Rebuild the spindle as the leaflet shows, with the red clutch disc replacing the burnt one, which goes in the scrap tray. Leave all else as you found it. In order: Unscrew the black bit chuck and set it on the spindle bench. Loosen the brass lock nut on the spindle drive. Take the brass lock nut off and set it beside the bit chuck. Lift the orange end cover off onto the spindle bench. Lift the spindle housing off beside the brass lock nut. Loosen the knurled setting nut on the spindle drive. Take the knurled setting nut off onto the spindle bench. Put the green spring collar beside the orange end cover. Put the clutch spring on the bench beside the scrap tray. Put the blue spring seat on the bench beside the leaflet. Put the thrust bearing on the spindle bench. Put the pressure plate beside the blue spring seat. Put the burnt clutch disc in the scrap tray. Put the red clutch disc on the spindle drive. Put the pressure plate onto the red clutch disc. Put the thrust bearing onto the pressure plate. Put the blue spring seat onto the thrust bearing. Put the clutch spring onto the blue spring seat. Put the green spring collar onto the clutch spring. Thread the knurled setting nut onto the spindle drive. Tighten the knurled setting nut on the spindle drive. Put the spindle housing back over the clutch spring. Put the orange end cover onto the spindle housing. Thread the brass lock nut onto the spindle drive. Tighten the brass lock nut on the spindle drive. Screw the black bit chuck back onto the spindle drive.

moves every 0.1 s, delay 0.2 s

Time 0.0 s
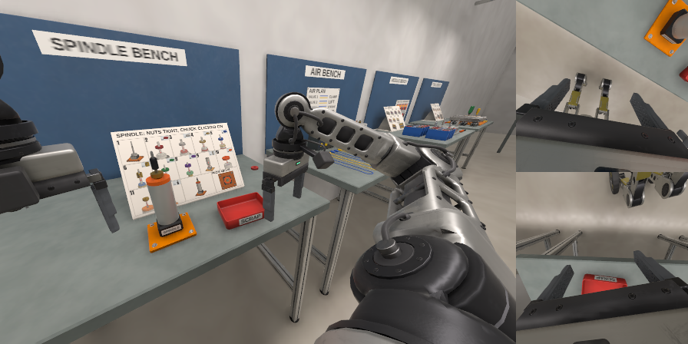C524 R515563335500600500434500425110e580536327 L433548290500600500566500575110e407503223 E451524

hold
R500498500e500498500 L500498500
R500494500e500494500 L500494500e500494500
R500488500e500488500 L500487500e500488500
R500482500e499483501 L500482500e500482500
R500477500e497483503 L500477500e501478500
R500474500e494486505 L500474500e501477500
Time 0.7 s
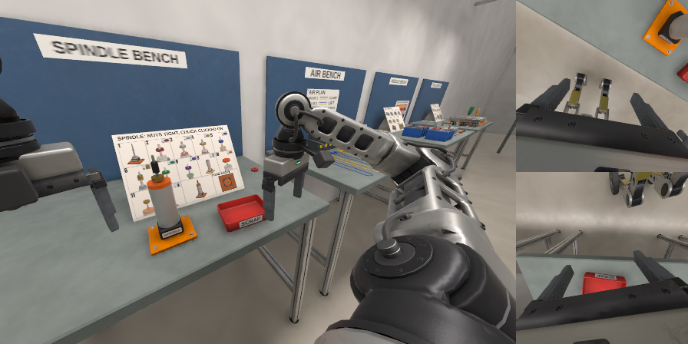C524 R515562335500600500434500425110e580537327 L433548290500600500566500575110e407503223 E451524

R500476500e496484503 L500476500e501479500
R500480500e499481501 L500480500e500480500
R500480500e500480500 L500481500e500480500
R500481500e501479499 L500481500e500481500
R500481500e500480500 L500480500e500481500
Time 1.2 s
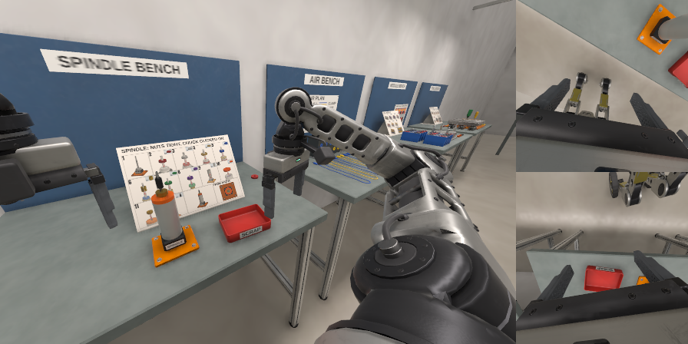C524 R515561335500600500434500425110e579538328 L433546290500600500566500575110e407503223 E451524

R500481500e500481500 L500482500e500481500
R500481500e499482501 L500481500e500481500
R500482500e500481500 L500482500e500481500
R500482500e500480500 L500482500e500481500
R500481500e501479499 L500482500e499481500
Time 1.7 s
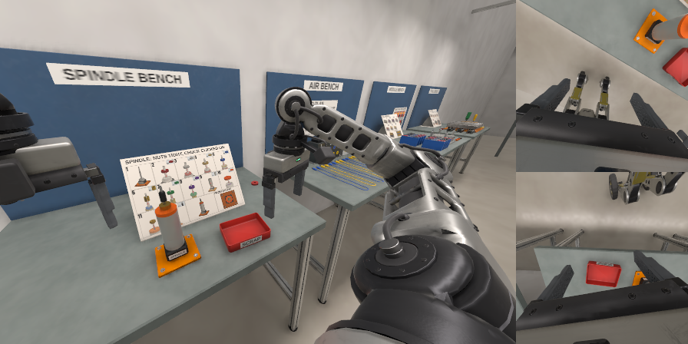C524 R515561335500600500434500425110e579538328 L433546290500600500566500575110e407502223 E451524

R500480500e500480500 L500480500e500480500
R500481500e500480500 L500481500e500481500
R499481500e500480500 L500481500e500481500
R500483500e503475497 L500483500e499481500
R500488500e506474495 L500488500e498484500
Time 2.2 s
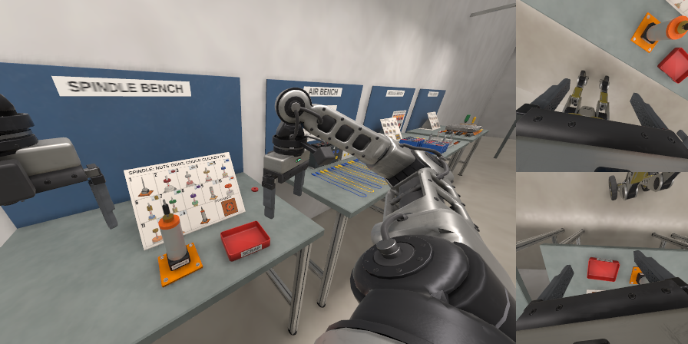C524 R515561335500600500434500425110e579538328 L433547290500600500566500575110e407503223 E451524

R500495500e504485496 L500495500
hold
hold
hold
hold
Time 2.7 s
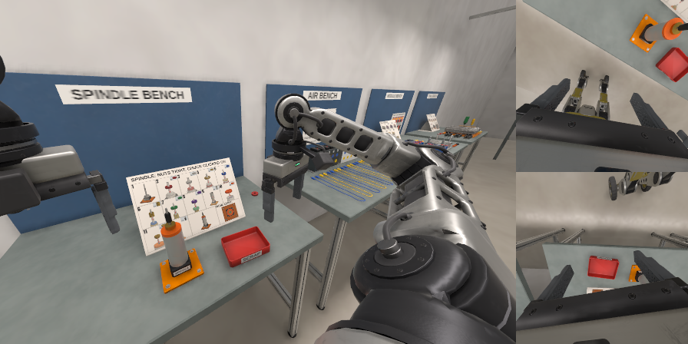C524 R515563335500600500434500425110e580536327 L433549290500600500566500575110e407504223 E451524

hold
E513506
E540518
E574534
E605548
